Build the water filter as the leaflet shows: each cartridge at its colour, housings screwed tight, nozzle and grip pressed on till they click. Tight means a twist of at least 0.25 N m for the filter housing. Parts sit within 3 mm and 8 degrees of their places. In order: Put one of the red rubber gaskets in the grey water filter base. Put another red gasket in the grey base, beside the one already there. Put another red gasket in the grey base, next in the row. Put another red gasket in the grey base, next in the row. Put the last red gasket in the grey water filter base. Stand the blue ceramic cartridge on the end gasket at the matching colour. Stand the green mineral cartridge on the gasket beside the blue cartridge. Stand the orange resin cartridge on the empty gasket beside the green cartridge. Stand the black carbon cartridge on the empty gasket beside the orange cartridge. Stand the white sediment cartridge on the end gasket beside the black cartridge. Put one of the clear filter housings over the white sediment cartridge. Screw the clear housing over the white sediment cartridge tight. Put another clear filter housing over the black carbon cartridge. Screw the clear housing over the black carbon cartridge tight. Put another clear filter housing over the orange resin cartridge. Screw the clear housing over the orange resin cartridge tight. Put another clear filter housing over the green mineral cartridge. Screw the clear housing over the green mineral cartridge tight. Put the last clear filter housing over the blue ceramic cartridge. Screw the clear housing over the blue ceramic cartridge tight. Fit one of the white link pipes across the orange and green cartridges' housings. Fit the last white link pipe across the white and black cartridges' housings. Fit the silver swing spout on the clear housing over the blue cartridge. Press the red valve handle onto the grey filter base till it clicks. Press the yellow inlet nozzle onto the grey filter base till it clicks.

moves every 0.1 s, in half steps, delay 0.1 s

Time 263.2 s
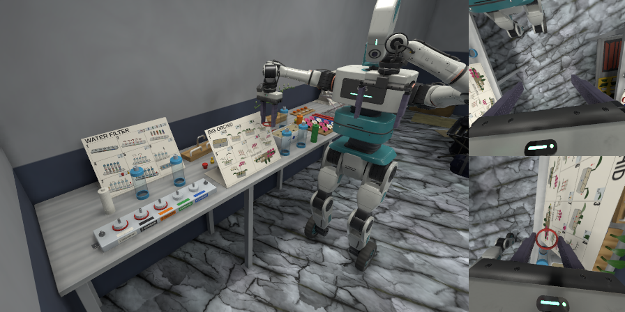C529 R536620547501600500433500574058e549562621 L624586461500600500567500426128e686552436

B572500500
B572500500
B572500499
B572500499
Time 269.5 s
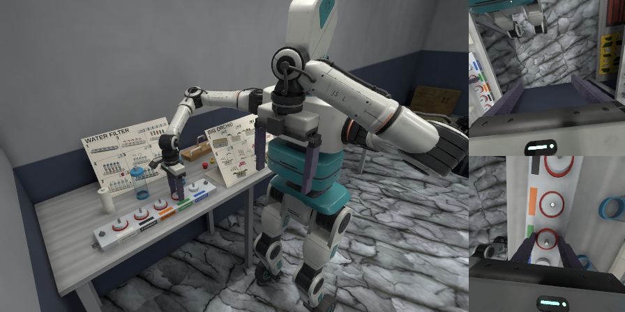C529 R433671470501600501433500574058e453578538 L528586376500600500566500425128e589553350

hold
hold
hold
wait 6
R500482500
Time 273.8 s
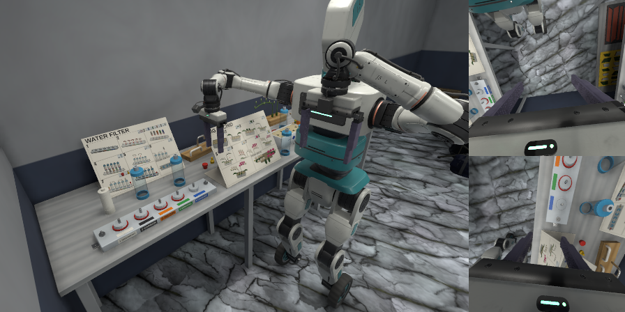C529 R481623496501600500433500574074e496563573 L569586412500600500566500425128e633553389

B434500500
B432500500
B430500500
B429500500
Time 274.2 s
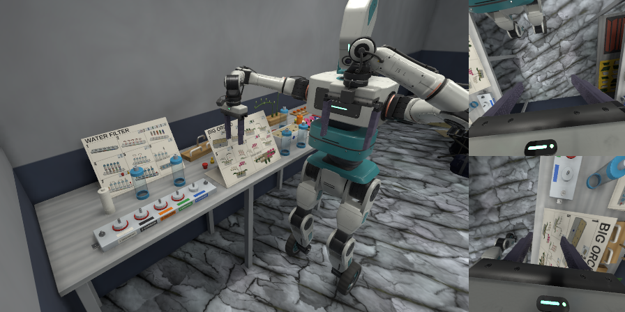C529 R504623516501600500433500574074e519564593 L591586432500600500566500425128e656553409

B428500500
B428500500
B428500500
B428500500
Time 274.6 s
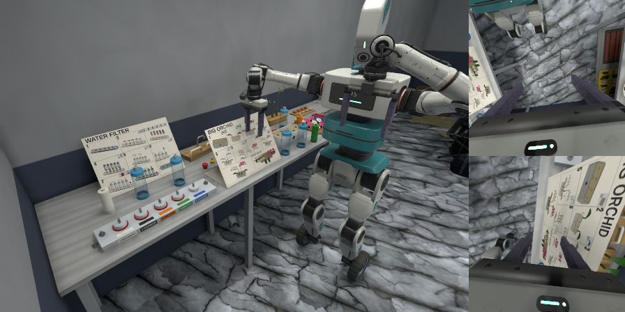C529 R528623538501600500433500574074e543564615 L615586454500600500566500425128e680553430

B428500500
B429500500
B431500500
B433500500
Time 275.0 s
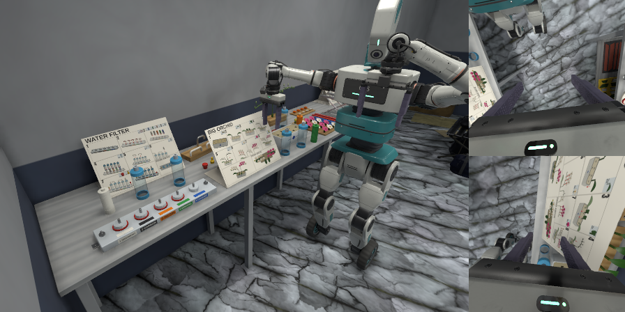C529 R552623559501600500433500574074e567564636 L639586475500600500566500425128e703553452

B434500500
B437500500
B440500500
B443500500
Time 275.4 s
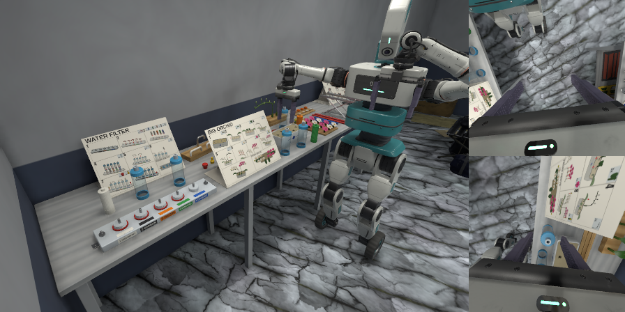C529 R574623579501600500433500574074e588564655 L661586494500600500566500425128e725553471

B446500500
B450500500
B454500500
B458500500
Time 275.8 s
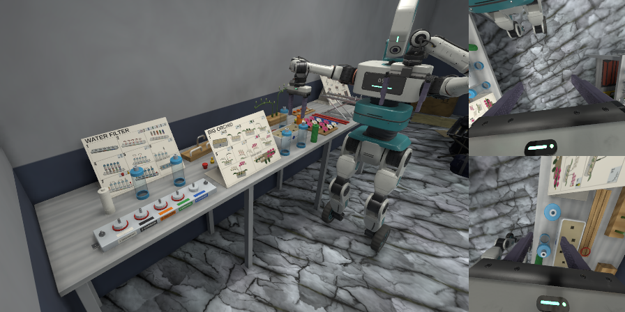C529 R591623594501600500433500574074e605564670 L678586510500600500566500425128e742553486

B462500500
B467500500
B472500500
B476500500
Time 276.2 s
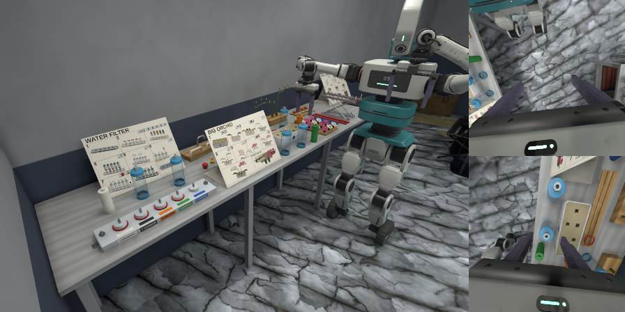C529 R603623605501600500433500574074e616564680 L690586521500600500566500425128e753553496

B481500500
B487500500
B492500500
hold
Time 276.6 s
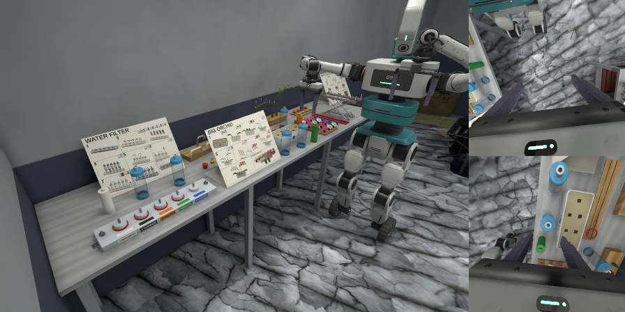C529 R609623610501600500433500574074e621564684 L696586526500600500566500425128e758553500

hold
hold
R490502515
R480502535
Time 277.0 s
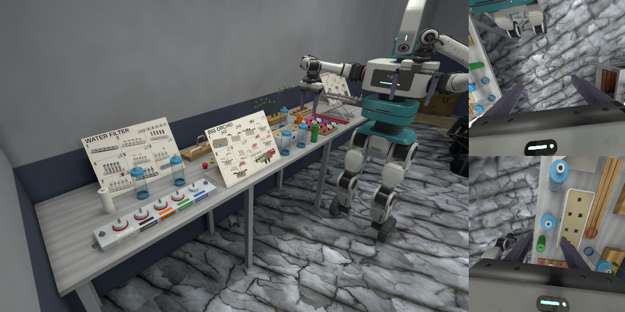C529 R609623610501600500433500574074e621564685 L696586526500600500566500425128e758553500

R470504548
R465506557
R458510566
R450510571
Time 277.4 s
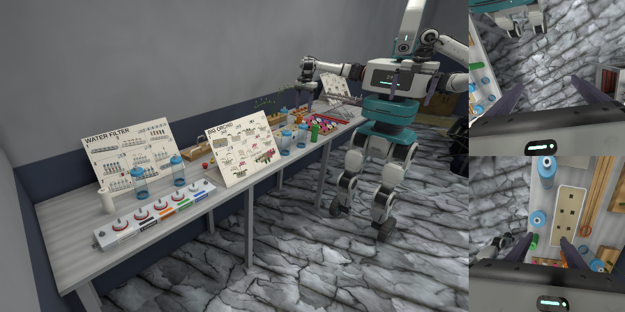C529 R602624622501600500433500574074e625567695 L696586526500600500566500425128e758553500

R446514571
R444516569
R444520567
R444524567
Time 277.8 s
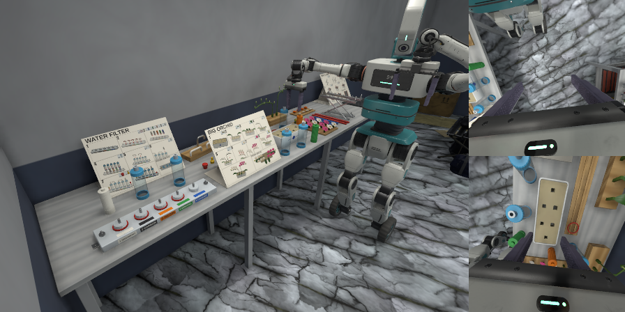C529 R590627638501600500433501574074e628571703 L696586526500600500566500425128e758553500

R444528565
R445532561
R450544555
R458556548
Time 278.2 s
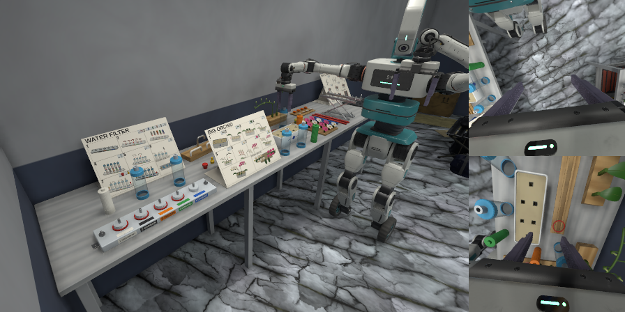C529 R577634652501600500433501574074e630574706 L696586526500600500566500425128e758553500

R468570536
R479582523e500506498
R489582511
R496576502
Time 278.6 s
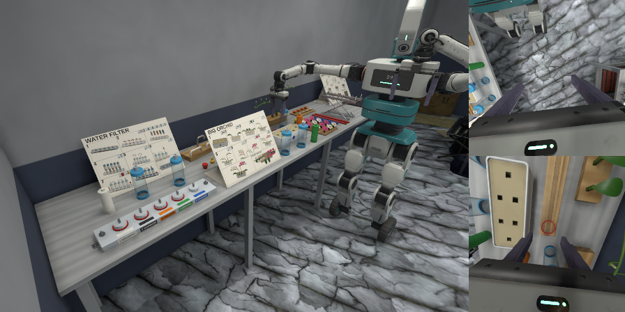C529 R571651659502600501433501574074e630575705 L696586526500600500566500425128e758552500

R500568500
R500554500
R500540500
R500530498
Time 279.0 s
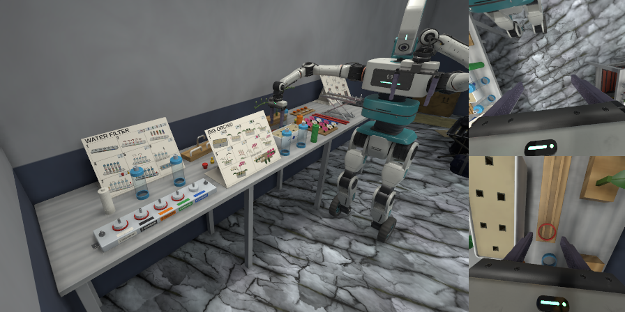C529 R571665659501600501433500574074e629578703 L696586526500600500566500425128e758553500

R500516498
hold
R500500500
hold
hold
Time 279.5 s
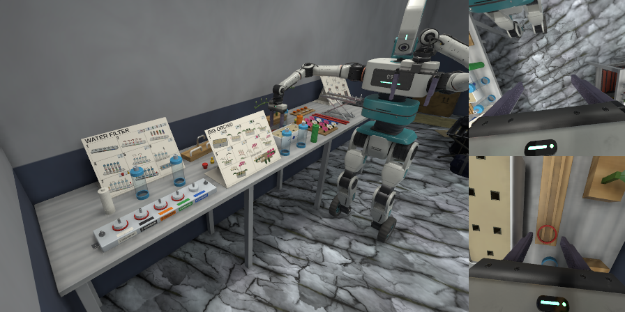C529 R571668659501600500433500574074e628578703 L696586526500600500566500425128e758552500

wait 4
R500510500
R500522500
R498528500
R498526500
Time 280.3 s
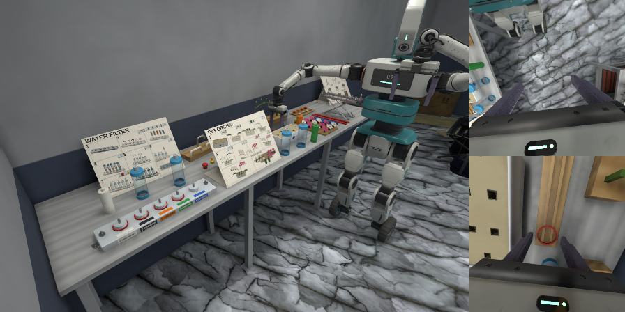C529 R571672659501600500433500574074e628579702 L696586526500600500566500425128e758552500

R498524500
R498520498
R498512498
hold
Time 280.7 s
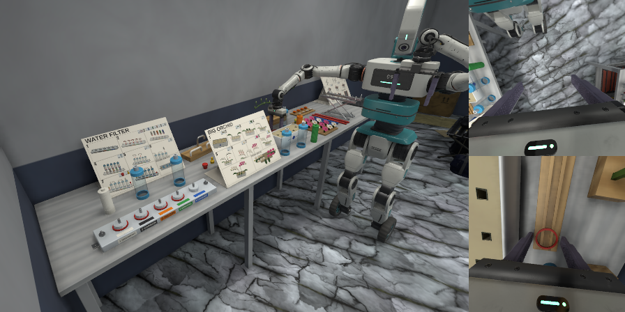C529 R570676659501600501433500574074e627580700 L696586526500600500566500425128e758552500

hold
hold
R500498500500500500497
hold
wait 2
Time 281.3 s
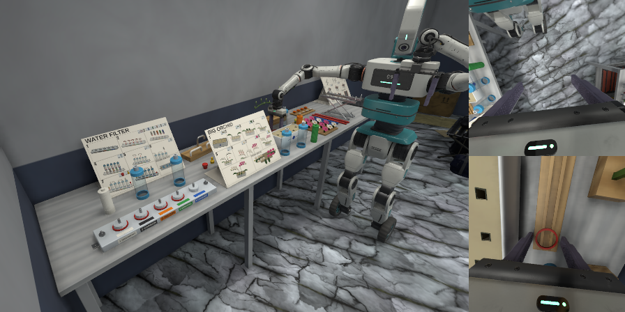C529 R570676659501600501433500574074e627580700 L696586526500600500566500425128e758552500

hold
R500500500500500500497
hold
R500500500500500500497
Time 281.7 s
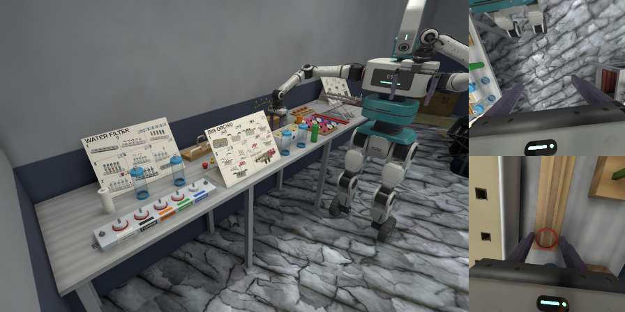C529 R570676659501600501433500574068e627580700 L696586526500600500566500425128e758552500

hold
R500500500500500500497
hold
R500500500500500500497
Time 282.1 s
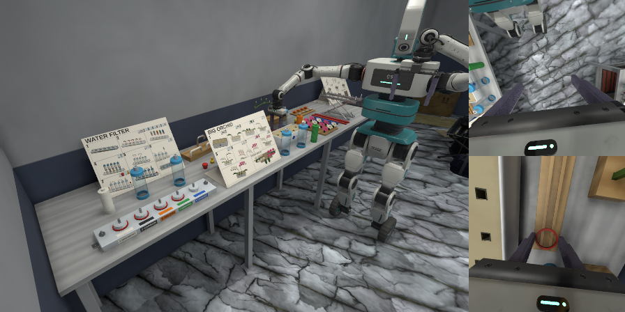C529 R570676659501600501433500574062e627580700 L696586526500600500566500425128e758552500

hold
R500500500500500500497
hold
R500500500500500500497
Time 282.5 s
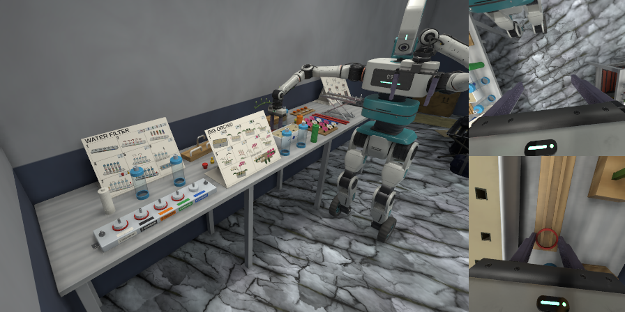C529 R570676659501600501433500574058e627580700 L696586526500600500566500425128e758552500

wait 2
R500482500
R502462502
R502448502
R500438500
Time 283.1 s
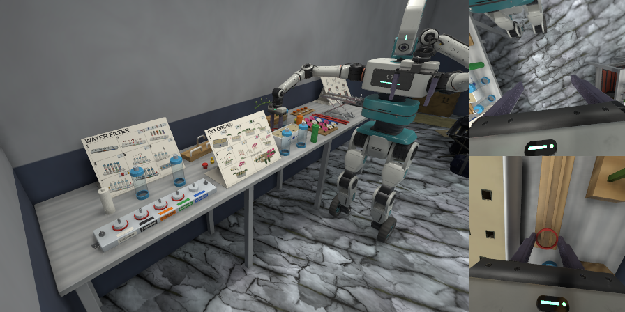C529 R571670659501600500433500574058e628579703 L696586526500600500566500425128e758552500

R498428500
R500420500
R502414498
R503414494
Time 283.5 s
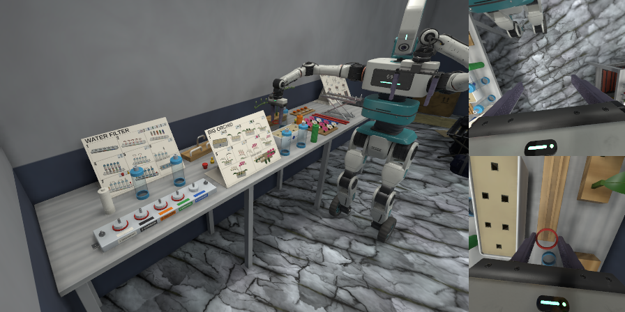C529 R571653659500600500433500574058e630576705 L696586526500600500566500425128e758553500

R510418485e500480500 Le500500502
R519422475
R530430462
R539442455
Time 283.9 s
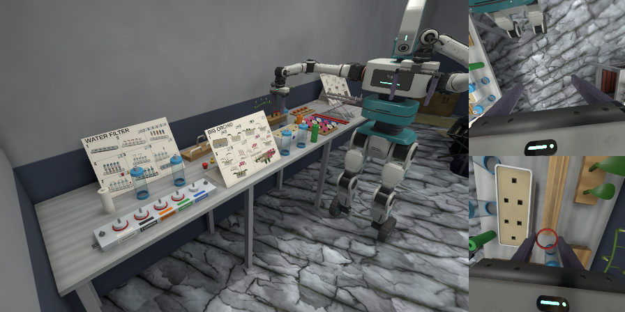C529 R574635655500600500433500574058e630572705 L696586526500600500566500425128e758553500

R548456446
R553466441
R555474439
R554478435
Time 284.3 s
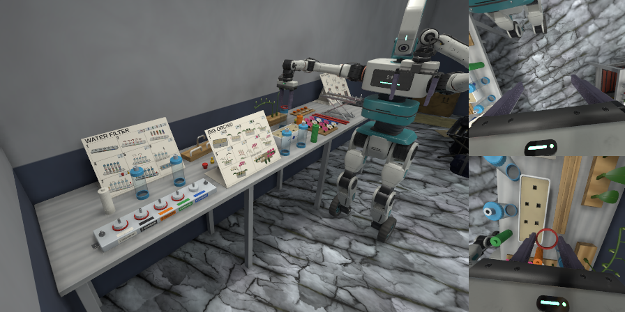C529 R585626642500600501433500574058e628570702 L696586526500600500566500425128e758553500

R554482435
R552484433e486480469
R550488433e486478466
R548490434e485482462
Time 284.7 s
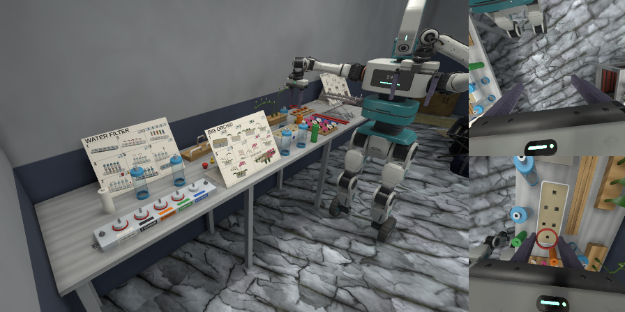C529 R596622628500600501433500574058e625566695 L696586526500600500566500425128e758553500

R545494438
R538496445
R531496454
R524496465
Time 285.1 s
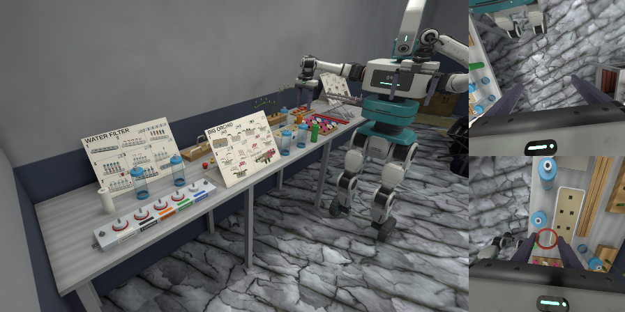C529 R606620615501600501433500574058e622563686 L696586526500600500566500425128e758553500

R514498480
hold
R500500500
hold
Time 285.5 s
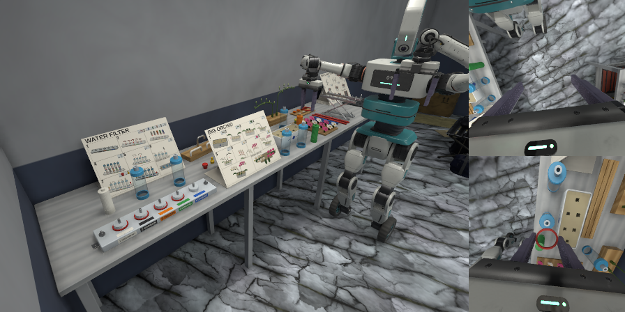C529 R608620611501600501433500574058e621563684 L696586526500600500566500425128e758553500

hold
B503500500
B508500500
B514500500
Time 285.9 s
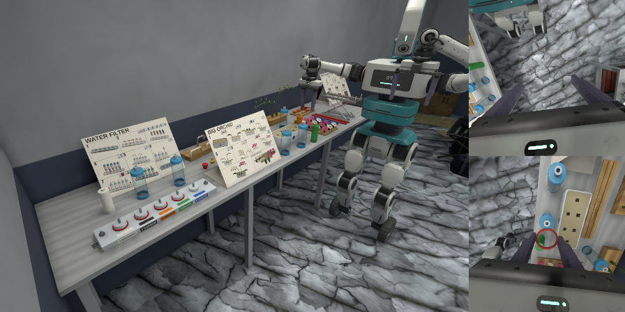C529 R607620610501600500433500574058e620563684 L695586525500600500566500425128e757553499

B520500500
B525500500
B531500500
B536500500
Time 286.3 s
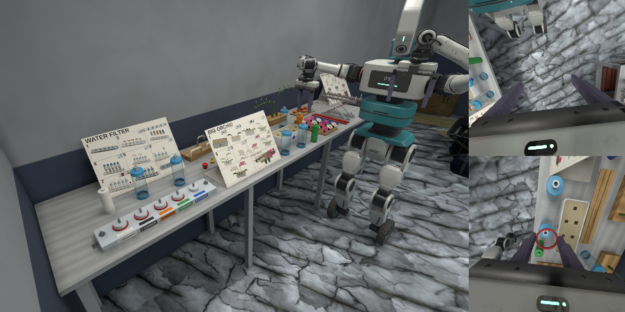C529 R599620603501600500433500574058e612563676 L687586518500600500566500425128e749553492

B541500499
B545500499
B550500500
B554500500
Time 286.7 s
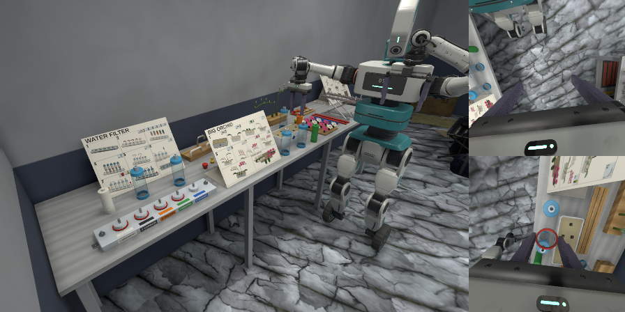C529 R584620590501600500433500574058e597563663 L672586505500600500566500425128e733553479

B557500500
B561500500
B564500499
B566500499
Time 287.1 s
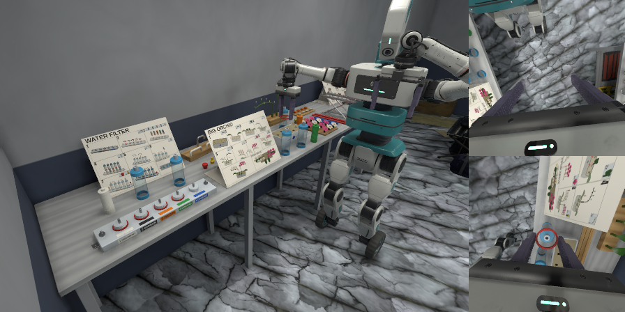C529 R564620572501600500433500574058e577563645 L652586487500600500566500425128e713553461

B568500500
B570500500
B571500499
B571500499
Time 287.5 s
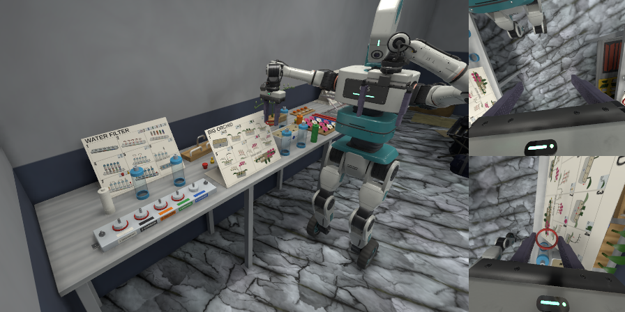C529 R540620551501600500433500574058e554563625 L628586466500600500566500425128e690553440

B572500500
B572500500
B571500500
B569500499
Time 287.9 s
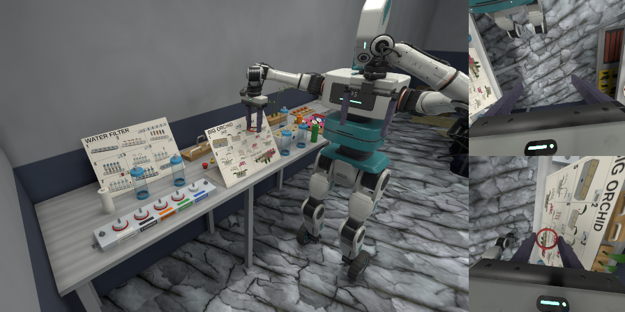C529 R516620530501600501433500574058e530563604 L604586445500600500566500425128e665553419

B568500499
B566500500
B563500500
B560500500
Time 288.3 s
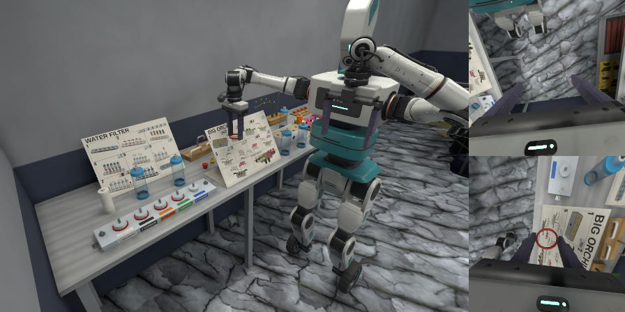C529 R494620511501600501433500575058e508563584 L581586425500600500566500425128e643553399

B557500499
B554500499
B550500500
B545500500
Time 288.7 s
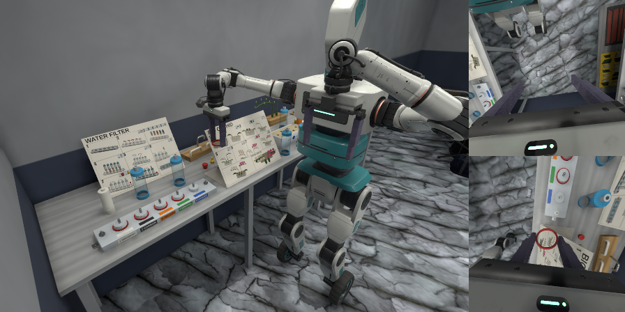C529 R475620495501600501433500575058e490563568 L563586409500600500566500425128e625553383

B540500500
B535500500
B530500500
B525500500
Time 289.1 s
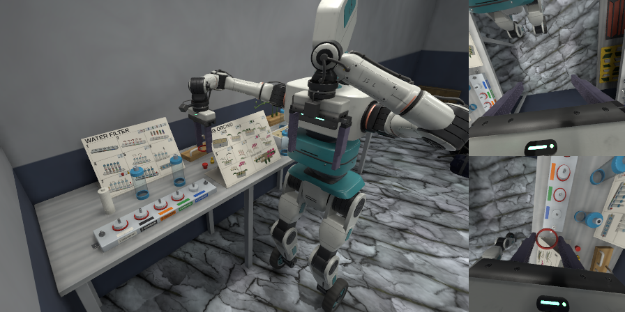C529 R463620484501600501433500575058e478563558 L551586398500600500566500425128e612553372

B520500500
B514500500
B508500500
hold
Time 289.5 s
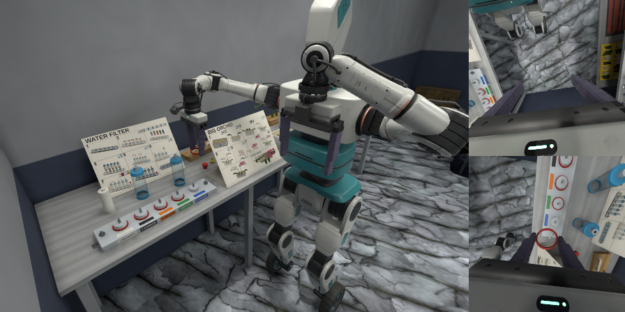C529 R458620480501600501433500575058e472563553 L546586394500600500566500425128e607553368

hold
hold
hold
hold
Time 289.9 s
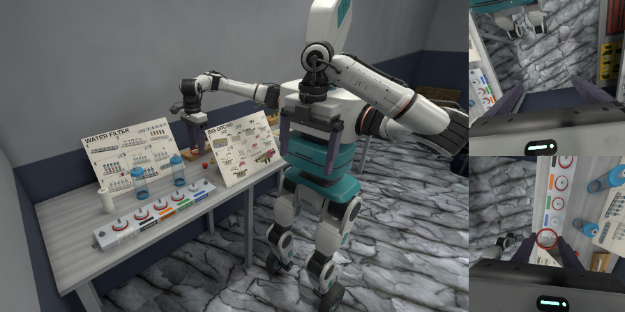C529 R459620480501600501433500575058e473563553 L546586394500600500566500425128e608553368

R494516503e499496504 Le504492498
R487534508
R481550510
R479560511
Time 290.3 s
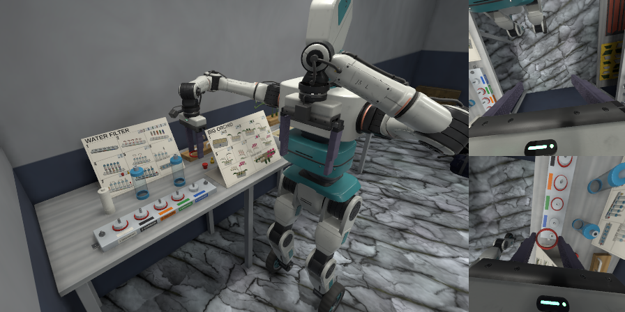C529 R456627481501600501433500575058e472564555 L546586394500600500566500425128e608552368

R475568513
R475576513
R479580511
R481580510
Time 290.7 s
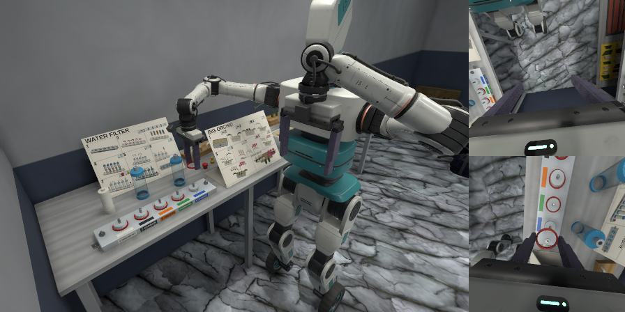C529 R451643484501600501433500575058e472570556 L546586394500600500566500425128e608552368

R489578507500498502500e498516496
R494572503
R500562500
R500552502
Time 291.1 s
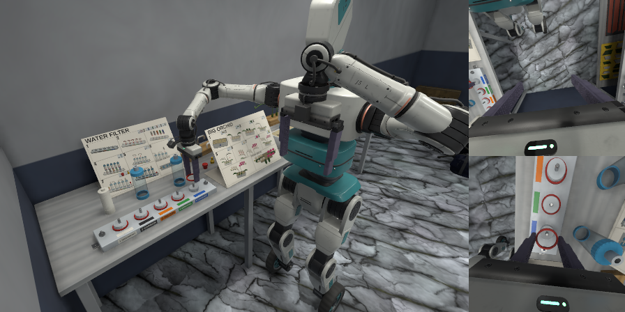C529 R450660485501600501433500574058e471574554 L546586394500600500566500425128e608552368

R500540500498500500500
R500530500
R500516500
hold
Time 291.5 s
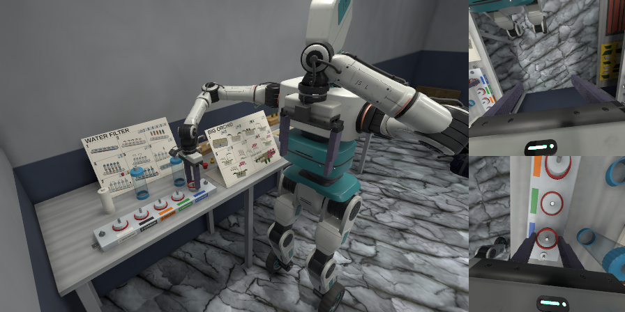C529 R449666485501600501433500574058e471576554 L546586394500600500566500425128e608552368

hold
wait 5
R500504498
R498508498
R498510498
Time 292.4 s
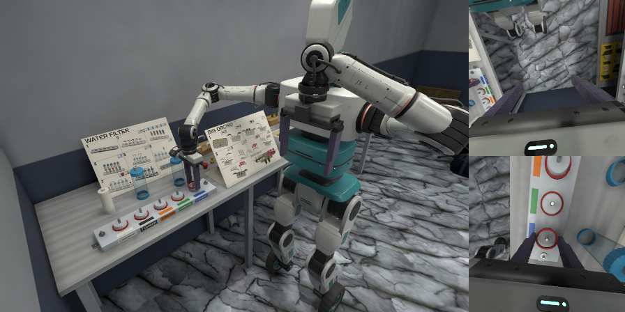C529 R449667485501600500433500574058e471577553 L546586394500600500566500425128e608552368

R500512500
R500512500
R498510500
R498510500
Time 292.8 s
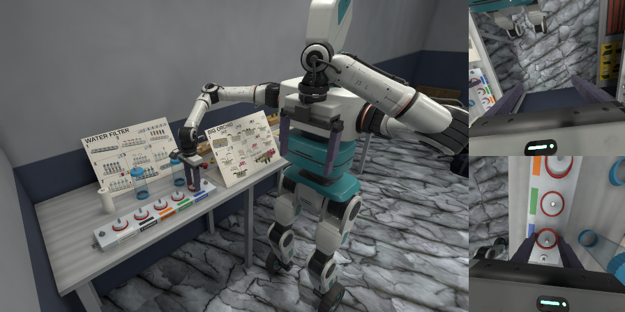C529 R449669484501600500433500574058e471578553 L546586394500600500566500425128e608552368

R500510500
hold
hold
hold
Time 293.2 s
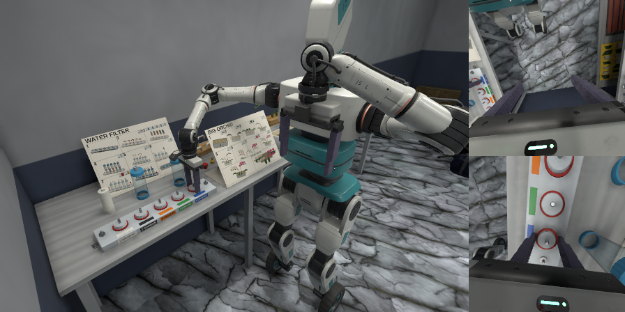C529 R449671485501600500433500574058e471578552 L546586394500600500566500425128e608552368

R500500500500500500516
hold
hold
hold
hold
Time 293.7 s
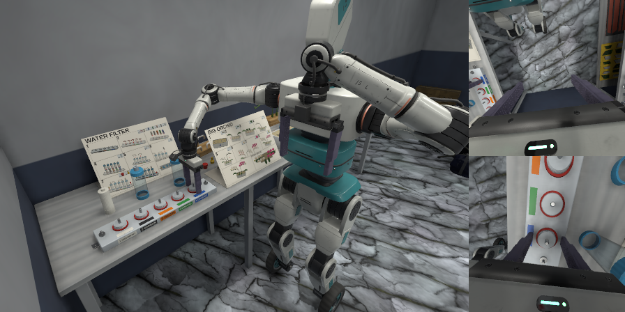C529 R449671485501600500433500574074e471578552 L546586394500600500566500425128e608552368

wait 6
R500482500500500500497
R500460500
R500444500
R500434500
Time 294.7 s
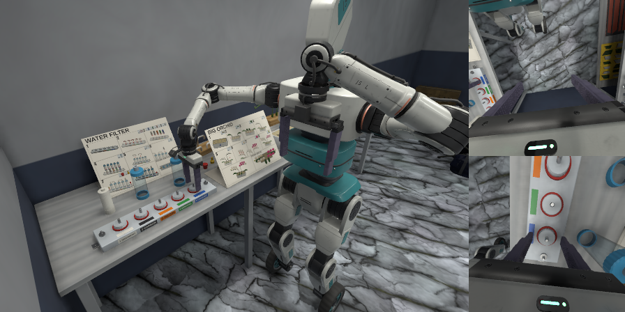C529 R449663485500600500433500574074e471576554 L546586394500600500566500425128e608552368

R500422500
R498414500502500500497e502468504
R498412502
R495414507500500498497
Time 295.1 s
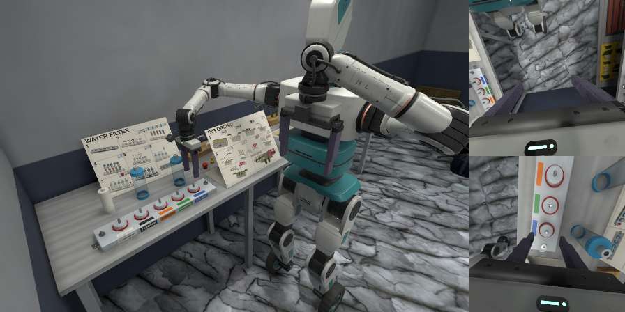C529 R449645485500600500433500574068e472570556 L546586394500600500566500425128e608551367

R485422522
R474434537502500500497
R462454553
R454472566
